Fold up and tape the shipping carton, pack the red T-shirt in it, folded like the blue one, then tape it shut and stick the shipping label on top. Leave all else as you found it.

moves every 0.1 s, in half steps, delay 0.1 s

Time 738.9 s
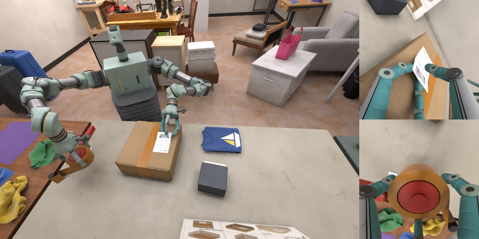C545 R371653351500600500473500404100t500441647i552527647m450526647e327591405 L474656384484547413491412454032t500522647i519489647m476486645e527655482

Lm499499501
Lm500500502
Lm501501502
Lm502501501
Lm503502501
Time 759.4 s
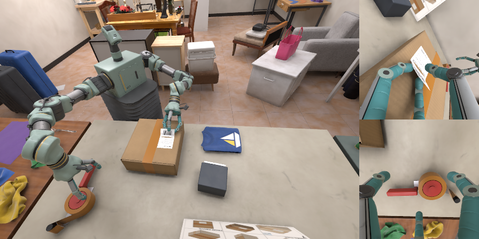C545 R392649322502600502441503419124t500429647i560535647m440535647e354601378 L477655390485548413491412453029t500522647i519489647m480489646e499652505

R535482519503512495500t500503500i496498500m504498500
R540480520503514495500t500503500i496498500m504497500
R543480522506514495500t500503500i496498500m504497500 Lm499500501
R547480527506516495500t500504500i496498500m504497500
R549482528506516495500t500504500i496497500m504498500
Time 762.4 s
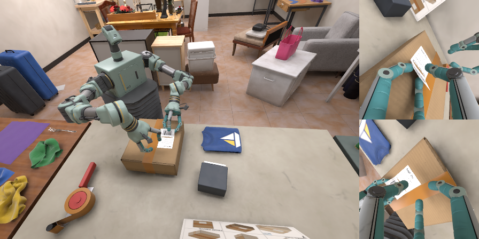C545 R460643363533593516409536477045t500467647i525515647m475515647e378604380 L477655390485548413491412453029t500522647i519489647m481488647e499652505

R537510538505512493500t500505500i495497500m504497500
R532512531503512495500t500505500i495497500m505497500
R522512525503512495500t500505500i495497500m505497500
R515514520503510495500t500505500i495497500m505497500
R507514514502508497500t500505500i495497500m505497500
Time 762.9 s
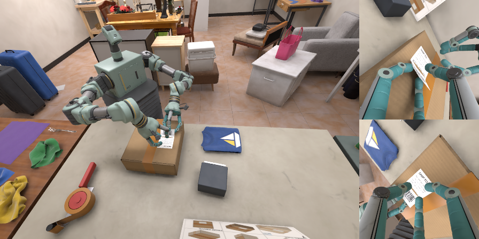C545 R469646370537591516409540487029t500475647i518510647m481511647e381608379 L477655390485548413491412453029t500522647i519489647m481488647e498652505

R505516511502506497500t500505500i495497500m505497500
R502524508t500505500i495497500m505497500
R501530506t500505500i495497500m505497500
R499532504t500505500i495497500m505497500
R499528504t500505500i495497500m505497500
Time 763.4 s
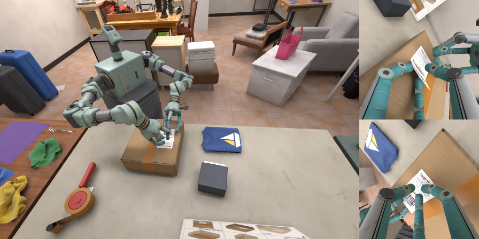C545 R470651372540590516409542491011t500483647i511506647m489506647e379612378 L477655390485547413491412453029t500522647i519489647m481488647e498652505

R499520504t500505500i495497500m505497500
R498510503t500505500i495497500m505497500
R498504503t500505500i496498499m504498499
Rt500505500
Rt500506500
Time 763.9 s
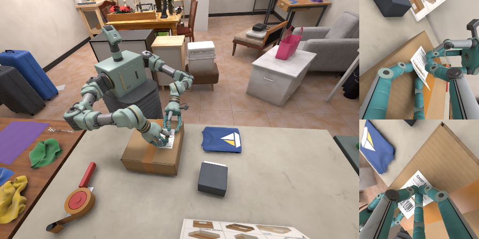C545 R470655372540590516410542491000t500490647i506503648m493503648e379614378 L477655390485547413491412453029t500522647i519489647m481488647e499652505

Rt500507496i489494493m511494493
Rt500516490i478487484m523487484
Rt500524483i469482473m532482473
Rt500527481i466481468m534481468
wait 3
R499500502
R499502502
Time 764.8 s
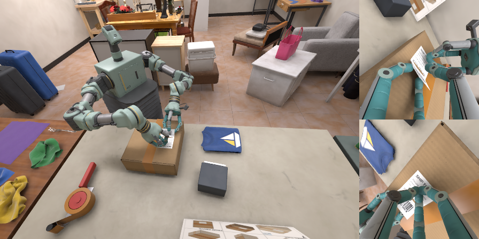C545 R470656372540590516410542491000t500494646i505503647m495503647e378614378 L477655390485548413491412453029t500522647i519489647m481488647e499652505

R499506502
R499508504
R499510504
R499510504
R499510504
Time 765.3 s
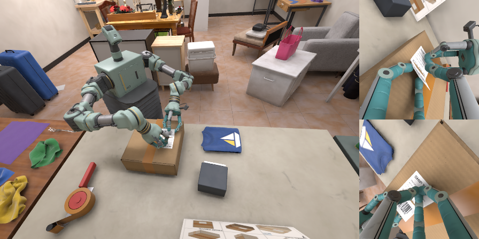C545 R470657372540590516410542491000t500494646i505502647m495502647e378615377 L477655390485547413491412453029t500522647i519489647m481488647e499652505

R501510503
R501510503501500503500
Ri467482469
R501508503
hold
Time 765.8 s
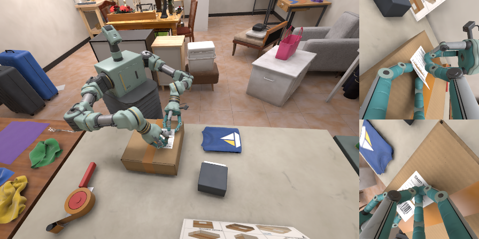C545 R470657372540590516410542491000t500493646i505502647m495502647e379615377 L477655390485547413491412453029t500522647i519489647m481488647e498652505

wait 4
L499498504
L500498507
L502498511
L501498513
L503498514
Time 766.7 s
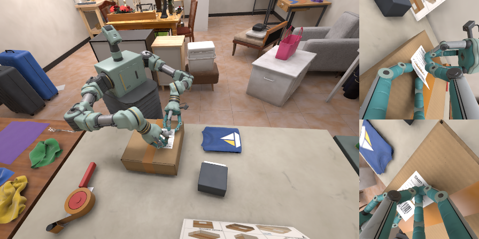C545 R470657372540590516409542491000t500493646i505502647m495502647e379615377 L477655391485547413491412453029t500522647i519489647m481488647e499652506

L501498513
L502498511
L501498513
L501498513
L501498513
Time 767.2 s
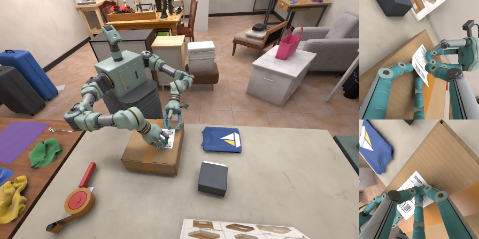C545 R470657372540590516409542491000t500493646i505502647m495502647e379615377 L477655393485547413491412453029t500522647i519489647m481488647e500653508

L502498511
L502498511
L504498512
L501498513
L501498513
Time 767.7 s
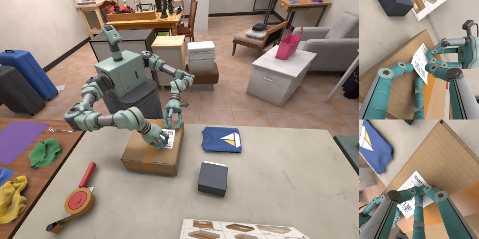C545 R470657372540590516409542491000t500493646i505502647m495502647e379615377 L477655395485547413491412453029t500522647i519489647m481488647e501653509

L501498513
L501498513
L501500513
L501500513
L503500514
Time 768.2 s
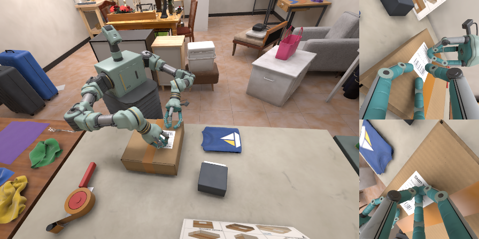C545 R470657372540590516409542491000t500493646i505502647m495502647e379615377 L478656397485547413491412453029t500522647i519489647m481488647e502654512

L503498514
L501498513
L500498510
hold
hold
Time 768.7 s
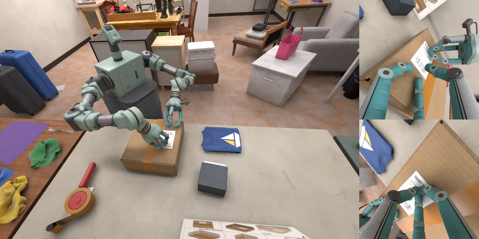C545 R470657372540590516409542491000t500493646i505502647m495502647e379615377 L478656400485547413491412453029t500522647i519489647m481488647e503654514

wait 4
L500498500
hold
hold
hold
L502496508
L503496514
L504494522
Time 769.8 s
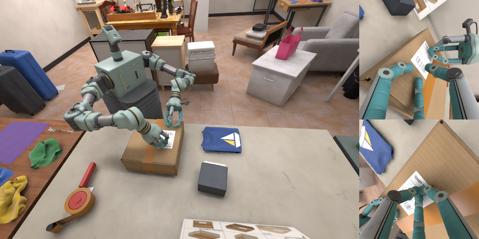C545 R470657372540590516409542491000t500493646i505502647m495502647e379615377 L478656400485547413491412453029t500522647i519489647m481488647e503654514

L504494529
L506496533
L504498534
L504502529
L501502523
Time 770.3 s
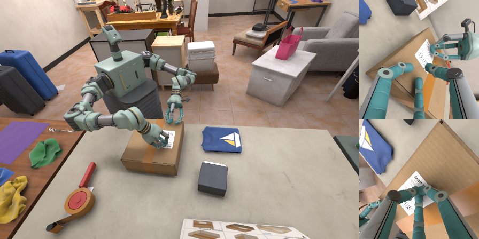C545 R470657372540590516409542491000t500493646i505502647m495502647e379615377 L479655406485547413491412453029t500522647i519489647m481488647e505655518

L503500514
hold
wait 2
L501500503
L501504503
L499510502
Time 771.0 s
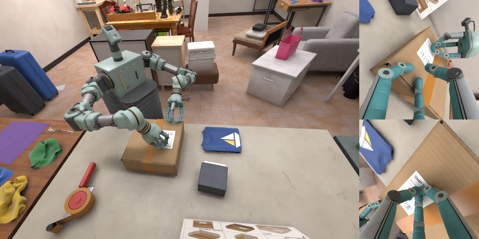C545 R470657372540590516409542491000t500493646i505502647m495502647e379615377 L479656408485547413491412453029t500522647i519489647m481488647e505655521

L499514502
L499516502m500500499
L499518502m500499500
L500518500i500497501m500497501
Li500495501m499495502
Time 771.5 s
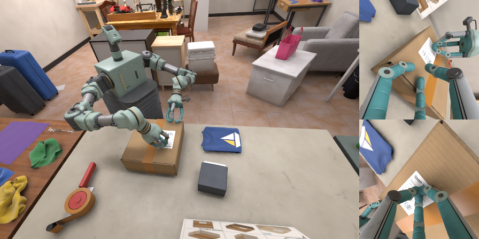C545 R470657372540590516409542491000t500493646i505502647m495502647e379615377 L479657408485547413491412454026t500522647i519493646m481494645e505657522

R501510503 L499516497
Li501493501m499493502
L499518497i501492501m499492501
Li501491501m498491501
Lm498490501
Li501490502m498489502
Li502489502
Li502488502m498488503
Li502487502m498487503
R504510501 Li502486502m498486502
R511510498 L498520499m499486502
R517510497 Li502486502m499485502
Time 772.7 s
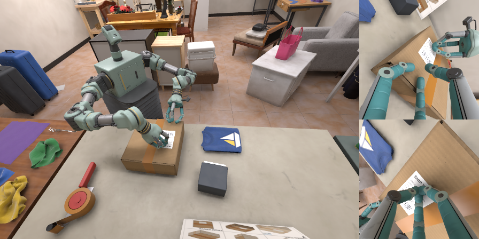C545 R470657372540590516410542491000t500494646i505502647m495502647e379616378 L479657408484547413491412454027t500522647i519491646m480492646e505656522

R521510497
R522510500 L500520500i501486501m499485501
R522510503 Lm499485501
R519510508 Lm499485501
R519510515 Lm499485501
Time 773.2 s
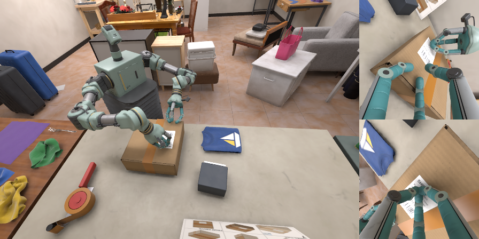C545 R474657371540590516409541491000t500494646i505502647m495502647e384615379 L479657408485547413491412454028t500522647i520489647m481490647e505656521

R515510520 L500520500
R513510523 Li500487501
R509510523 Lm498485501
R508510524 L499520502
R508510524
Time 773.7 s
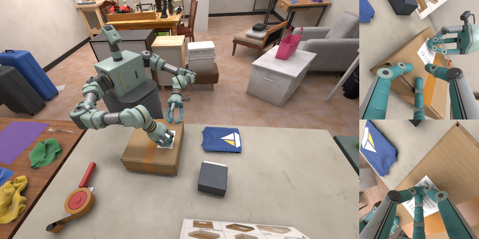C545 R476657374540590516409542491000t500493646i505502647m495502647e385615379 L479656408485547413491412454029t500522647i520488647m481489647e505656521

R506510526
R505510525m533482469 L501520503m499486502
R504510527 L501518503i500489501
R504510527
R504510527
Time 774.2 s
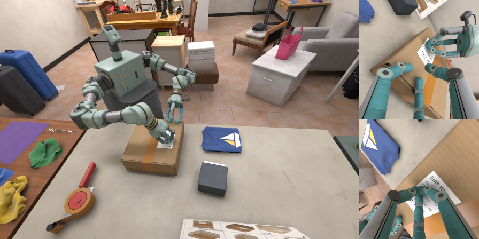C545 R477657379540590516410542491000t500493646i505502647m495502647e385615379 L479656408485547413491412454029t500522647i520488647m481488647e505656521

R504510527 Lm499487501
R504510527 Li500490501
R504510527
R504510527
R503510528
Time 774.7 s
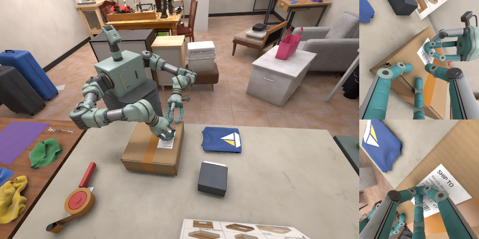C545 R477657383540590515410542491000t500493646i505502647m495502647e385615379 L479656408484547413491412454029t500522647i520488647m481488647e505656521

R503510528 Li500491501m498488501
R504510527
R504510527
R502510526
R502510526 Li500491501
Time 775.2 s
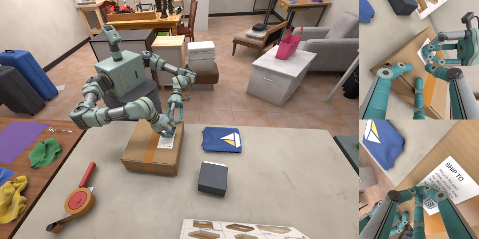C545 R478657387540590515410542491000t500493646i505502647m495502647e385615379 L479656408485547413491412454029t500522647i519488647m481488647e505656521

R499510526 Li500492501
R496510527
R490510525 Lm499489501
R488510521
R484510516
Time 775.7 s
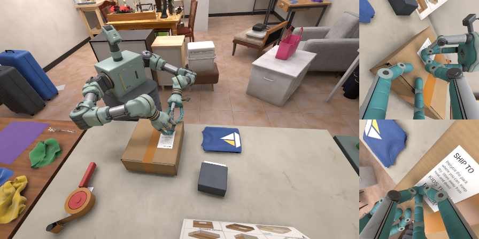C545 R477657392540590515410542491000t500493646i505501647m495502647e384615379 L479656408485547413491412454029t500522647i519488647m480488647e505656521

R482510512 L499518502
R479510510 Li501492501
R476508508
R475510505
R476508503m533482469 Li501493501
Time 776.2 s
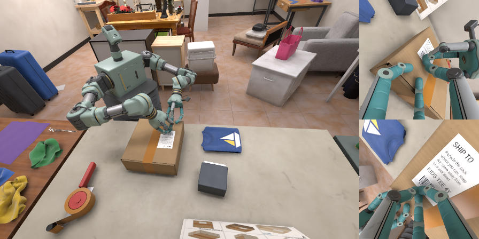C545 R473657394540590516410542491000t500493646i505501646m495502647e380615378 L479656408485547413491412454029t500522647i519488647m480489647e505656521

R478510500i465482469m534481469
R479510495
R481510489
R481510485t500527481m535482468
R485510480i467483469m534483468
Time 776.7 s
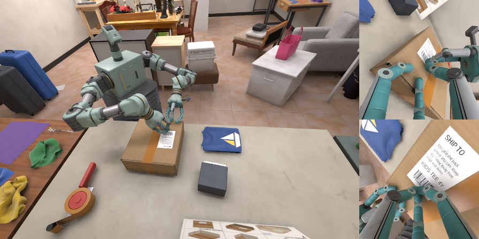C545 R470658394540590516410542491000t500492647i504501647m494500647e377616377 L479656408485547413491412454029t500522647i519489647m480489647e505656521

R489510480
R492510480 L499520502
R494510481m534483469
R495510479
R495510479
